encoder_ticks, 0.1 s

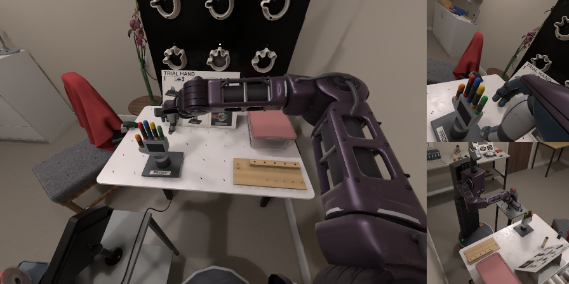R joints 100 33 -96 109 57 -55 83, 543 25 287, 10 32 -94, 97 20 17, 41, tips 13 13 105, 20 66 105, 5 66 105, -9 34 54, -18 33 49. Torso joints 670. Base. Head -14 46. Camera 130 -21 613, 68 -16 -72, -24 -97 0
3186,2423,955,3287,2693,1417,2987,41,13,13,105,20,66,105,5,66,105,-9,34,54,-18,33,49,670,0,0,2048,1892,2570

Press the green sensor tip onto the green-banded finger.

3185,2441,959,3303,2703,1435,2966,41,13,13,105,20,66,105,5,66,105,-9,34,55,-18,33,49,670,0,0,2048,1893,2570
